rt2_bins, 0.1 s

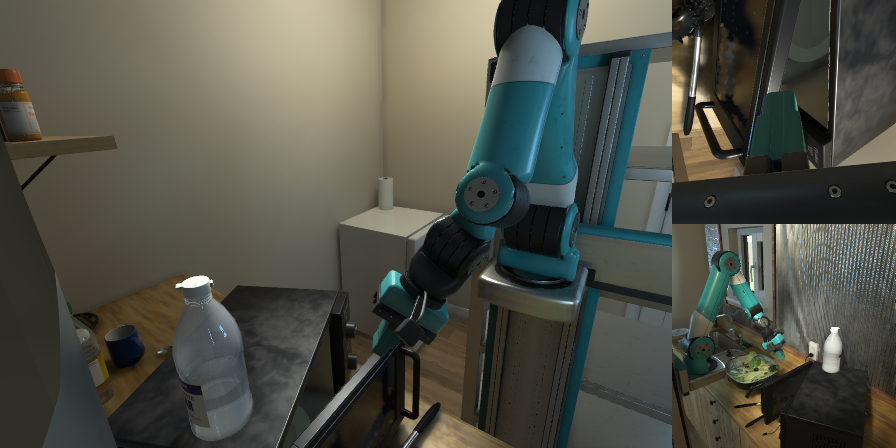R 568 -237 317, 29 -46 -84, 44 -72 54, 0. Camera 932 2 654, -72 -62 -31, -64 77 -6

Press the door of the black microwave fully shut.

0 124 131 111 129 129 123 255
